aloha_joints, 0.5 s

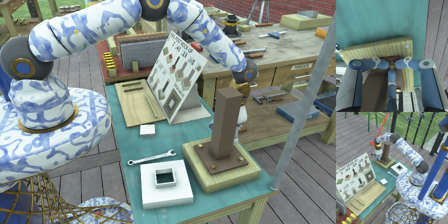R joints 2 64 -14 71 10 54 27, 590 -110 812, -15 -6 -99, 74 -67 -7, 16, tips 0 -16 132, 14 8 133, -14 8 133. Torso joints 580. Base. Camera 224 -611 1349, 25 78 -57, 95 -31 -2
[0.028, 1.122, -0.241, 1.232, 0.167, 0.948, 0.477, 0.11, 0.000, -0.016, 0.132, 0.014, 0.008, 0.133, -0.014, 0.008, 0.133, 0.580, 0.000, 0.000, 0.000]

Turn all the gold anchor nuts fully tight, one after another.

[0.027, 1.107, -0.245, 1.220, 0.166, 0.976, 0.485, 0.14, 0.000, -0.017, 0.132, 0.015, 0.008, 0.133, -0.016, 0.009, 0.133, 0.580, 0.000, 0.000, 0.000]
